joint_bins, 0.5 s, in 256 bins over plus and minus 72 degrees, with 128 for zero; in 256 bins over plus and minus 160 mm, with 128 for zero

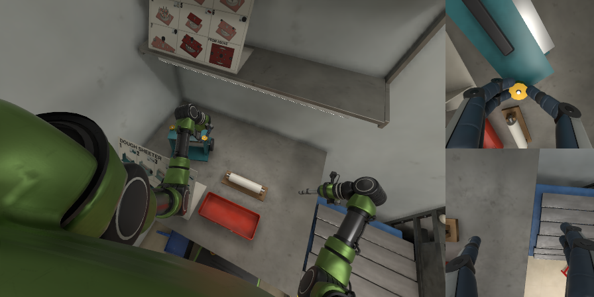R joints 12 6 97 41 -106 75, 518 -238 1003, 17 0 -98, 17 -98 3, 126, tips 0 -75 146, 12 74 147, -12 74 147. L joints 22 12 92 27 -75 136, 573 370 1023, -1 0 -100, 93 -37 0, 19, tips 0 19 144, 12 -16 146, -12 -19 147. Torso joints 816. Base. Head 26 57. Camera 98 33 1808, 48 23 -84, 44 -90 0

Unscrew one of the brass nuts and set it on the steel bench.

128 128 128 128 128 128 255 128 128 128 128 128 128 128 128 128 123 125 132 105 139 167 9 128 128 128 128 128 128 128 128 128 128 128 128 128 128 128
